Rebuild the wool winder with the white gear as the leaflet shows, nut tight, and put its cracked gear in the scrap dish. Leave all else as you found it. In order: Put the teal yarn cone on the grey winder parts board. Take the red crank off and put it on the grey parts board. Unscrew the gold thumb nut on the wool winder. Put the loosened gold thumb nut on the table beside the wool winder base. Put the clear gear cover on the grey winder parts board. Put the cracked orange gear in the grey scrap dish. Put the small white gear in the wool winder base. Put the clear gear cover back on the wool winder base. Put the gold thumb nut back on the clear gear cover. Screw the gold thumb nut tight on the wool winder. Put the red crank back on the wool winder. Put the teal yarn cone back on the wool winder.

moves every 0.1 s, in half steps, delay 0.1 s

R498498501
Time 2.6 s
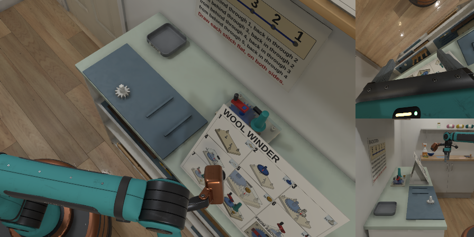C564 R499699278500600500472500596110

E503510
E510536
E519569
E527597
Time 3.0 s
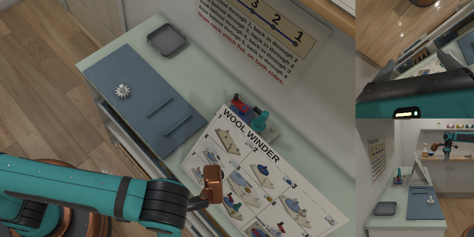C564 R499699278500600500472500596110

E529607
E526596
E518566
hold
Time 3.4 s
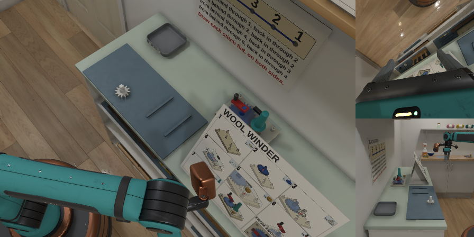C564 R499699278500600500472500596110

hold
hold
hold
hold
hold
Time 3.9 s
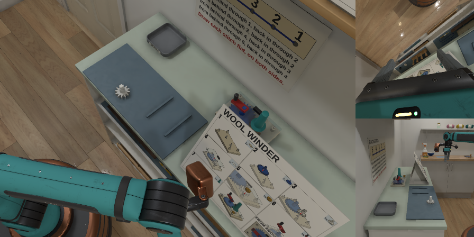C564 R499699278500600500472500596110

hold
E490496
E470488
E441477
E411464
E382453
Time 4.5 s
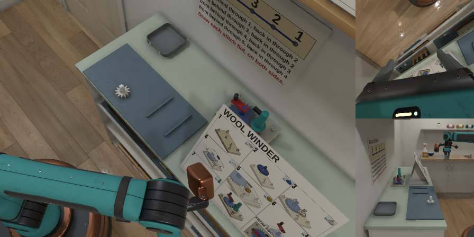C564 R499699278500600500472500596110

E359444
E342437
E333434
E332433
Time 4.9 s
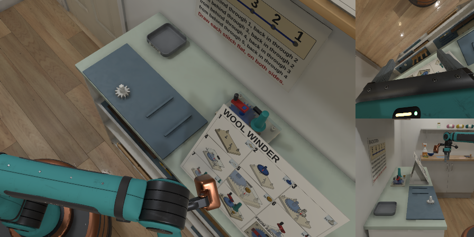C564 R499699278500600500472500596110

E338436
E353441
E374450
E401460
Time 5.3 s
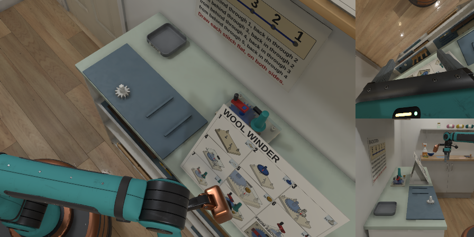C564 R499699278500600500472500596110

E433473
hold
hold
hold
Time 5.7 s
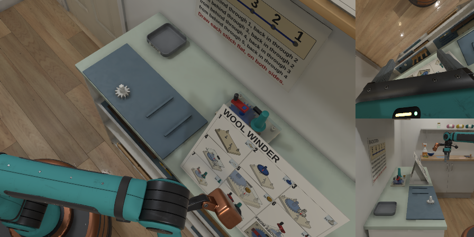C564 R499699278500600500472500596110

hold
hold
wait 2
R492494527500496500500
R487492559500490500500
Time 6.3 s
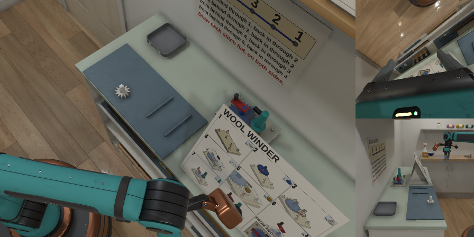C564 R499699279500600500471500596110

R480486601500484500500
R478482625500480500500
R475480642500478500500
R474482647501476498500
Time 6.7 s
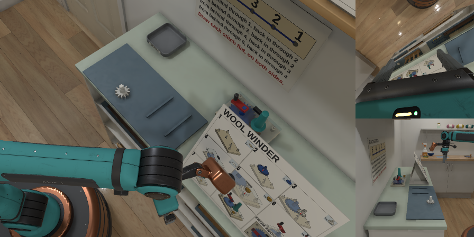C564 R495697300500600499460501592110

R473482647503476499500
R472484646503476499500
R474484647502478501500
R475482647502478501500
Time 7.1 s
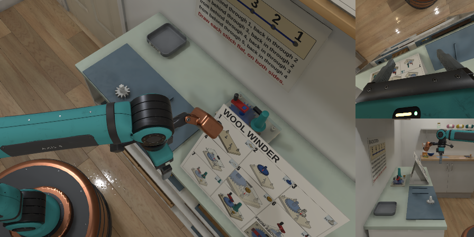C564 R491694326500600499447501585110

R474482647502478501500
R474484642502478501500
R477486622503480500500
R484488594503484500500
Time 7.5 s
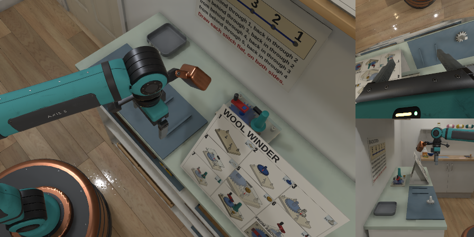C564 R487692349500600499437501578110

R489490556
R494496524
hold
hold
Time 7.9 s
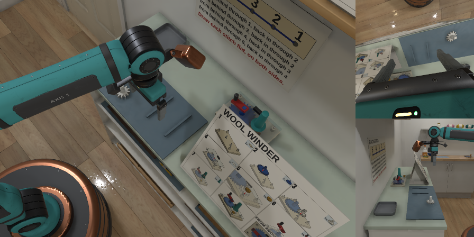C564 R485691359500600500433501574110

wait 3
R499496499
hold
R497496497
hold
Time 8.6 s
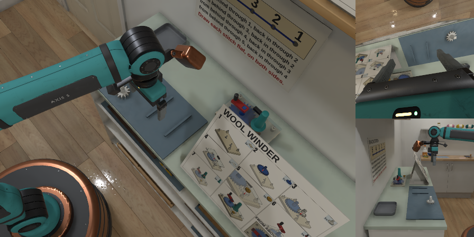C564 R485690359500600500433500574110

hold
hold
E501502
E511517
E529544
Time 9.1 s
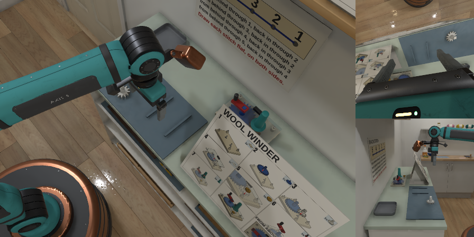C564 R485690358500600500433500574110

E552579
E574610
E588632
E594640
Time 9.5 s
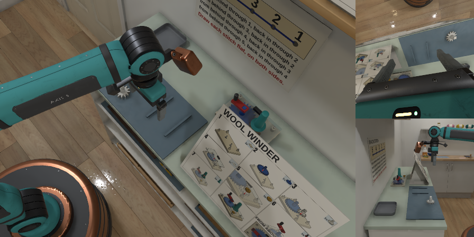C564 R485690358500600500433500574110

E590634
E577615
E556583
hold
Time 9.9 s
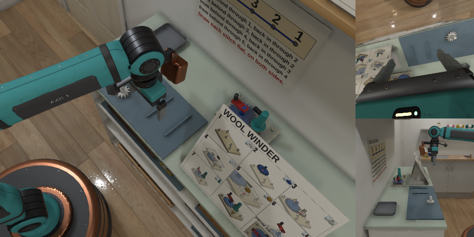C564 R485690358500600500433500574110

hold
hold
hold
hold
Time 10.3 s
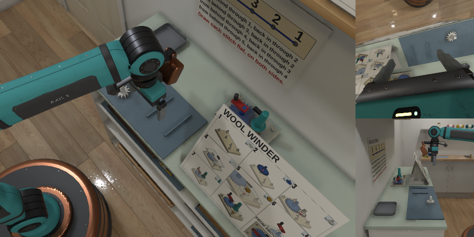C564 R485690358500600500433500574110

hold
hold
B502502500
B509509500
R499498501 B520519500
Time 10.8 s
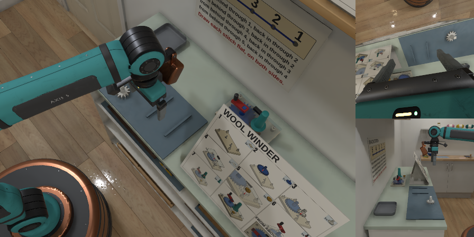C564 R486690359500600500433500574110

B530530500
B537537500
B540540500
B539538500
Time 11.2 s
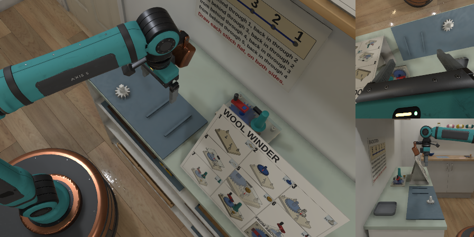C564 R496690378500600500433500574110

B533533500
B524524500
B512513500
hold
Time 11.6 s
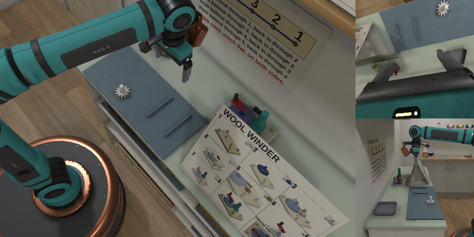C564 R503690392500600500433500574110

hold
hold
hold
hold
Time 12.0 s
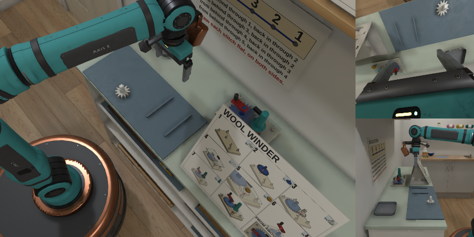C564 R503690391500600500433500574110

hold
R523490489500516500460
R554482479500534500460
R594474468500556500460
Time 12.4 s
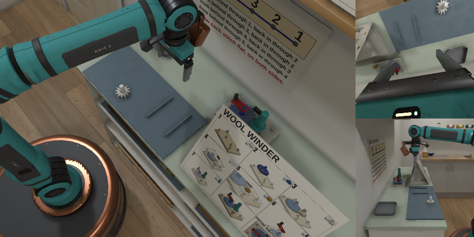C564 R507689390500600500440500580084

R618470459500570500464
R632466454500580500500
R635466453500582500500
R633470450498582499500
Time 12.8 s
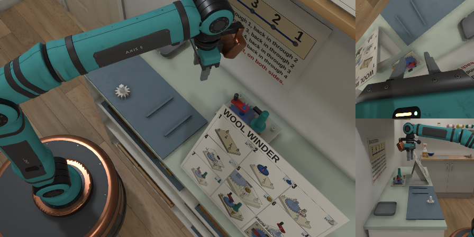C564 R530683382499600501482499598048

R633482451498582498500
R628516452498578498500
R621552456500572498500
R612582460500568500500
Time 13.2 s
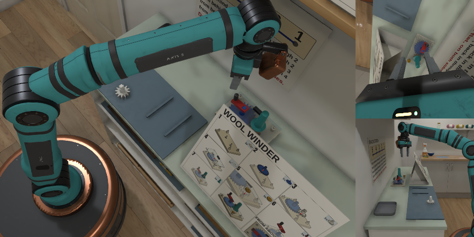C564 R553685374500600500531500595048

R608592463499564498500
R604596464497564499500
R599592468499560498500
R576582475499546498500
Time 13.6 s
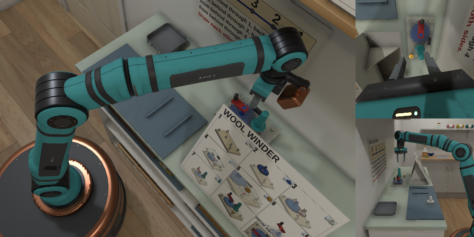C564 R573703367500600500566500575048

R546566483499530499500
R517538494
hold
hold
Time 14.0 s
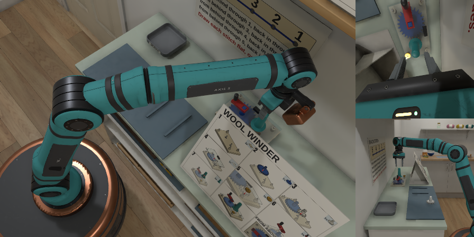C564 R579712365500600500576500565048

hold
hold
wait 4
R497512503
R497530503
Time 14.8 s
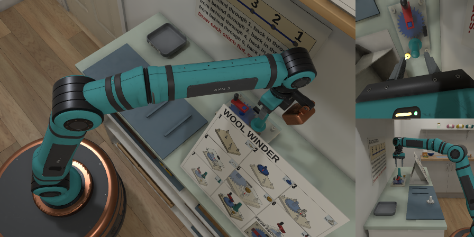C564 R579712365500600499575500566048

R497548503
R497554503
R497552503503500500500
R497544503
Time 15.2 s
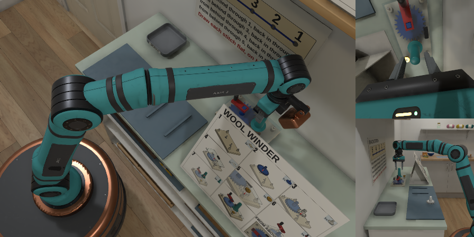C564 R579721366500600499575500566048

R499528502
hold
hold
R497496500498500499468
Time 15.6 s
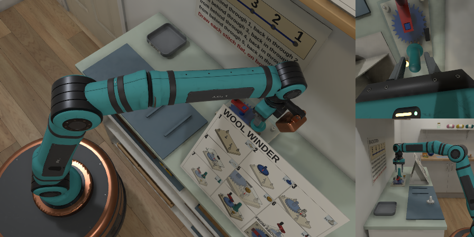C564 R579726366500600501575500566048

hold
hold
hold
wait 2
R497478500
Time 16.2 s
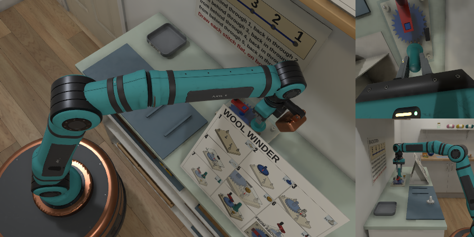C564 R579726366500600500575500566026

R497458500
R490438502
R478432510
R448436526
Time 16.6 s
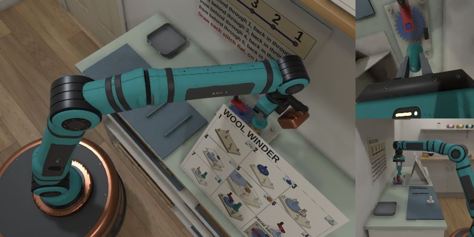C564 R578717366501600500575500566026

R417442544
R391450559
R381458563502498501500
R378482564
